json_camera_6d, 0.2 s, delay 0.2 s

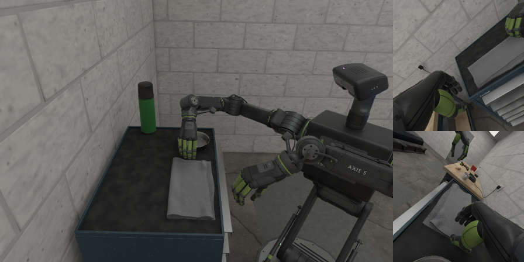R -18 97 1090, -1 95 31, 0 31 -95, 32, tips 15 23 125, 21 70 125, 4 70 125, -12 71 121, -27 73 109. L 146 188 751, -19 85 48, 98 17 9, 26, tips 15 -26 124, 21 -67 125, 4 -68 126, -13 -68 122, -28 -70 109. Camera 673, 2 -87 -49
{"right": {"position": [-0.018, 0.097, 1.090], "rotation": [1.000, 0.007, 0.005, 0.003, 0.312, -0.950], "gripper": 0.032, "thumb": [0.015, 0.023, 0.125], "index": [0.021, 0.070, 0.125], "middle": [0.004, 0.070, 0.125], "ring": [-0.012, 0.071, 0.121], "little": [-0.027, 0.073, 0.109]}, "left": {"position": [0.146, 0.188, 0.751], "rotation": [0.001, -0.491, 0.871, 0.981, 0.168, 0.094], "gripper": 0.026, "thumb": [0.015, -0.026, 0.124], "index": [0.021, -0.067, 0.125], "middle": [0.004, -0.068, 0.126], "ring": [-0.013, -0.068, 0.122], "little": [-0.028, -0.070, 0.109]}}

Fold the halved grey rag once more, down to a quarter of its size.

{"right": {"position": [-0.018, 0.099, 1.092], "rotation": [1.000, 0.009, 0.004, 0.001, 0.309, -0.951], "gripper": 0.033, "thumb": [0.015, 0.023, 0.125], "index": [0.021, 0.070, 0.125], "middle": [0.004, 0.071, 0.125], "ring": [-0.012, 0.071, 0.121], "little": [-0.027, 0.073, 0.109]}, "left": {"position": [0.145, 0.188, 0.751], "rotation": [0.001, -0.491, 0.871, 0.981, 0.168, 0.093], "gripper": 0.027, "thumb": [0.015, -0.026, 0.125], "index": [0.021, -0.067, 0.125], "middle": [0.004, -0.068, 0.126], "ring": [-0.013, -0.068, 0.122], "little": [-0.028, -0.070, 0.109]}}
